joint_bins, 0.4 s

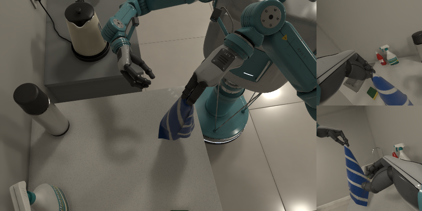R joints 36 58 -12 108 123 -45 10, 505 -208 1097, -7 93 -35, 92 19 34, 22, tips 15 28 124, 21 65 125, 4 65 125. L joints 116 5 -61 86 47 -97 70, 567 -45 1258, 37 -18 -91, -93 0 -38, 0, tips 12 -45 124, 22 -50 126, 4 -50 125. Torso joints 254. Camera 829 36 1749, -37 -23 -90, -58 82 3

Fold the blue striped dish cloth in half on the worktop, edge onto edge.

128 128 128 128 128 128 128 59 128 128 128 128 128 128 128 128 128 135 124 122 119 132 130 100 0 128 128 128 128 128 128 128 128 128 128
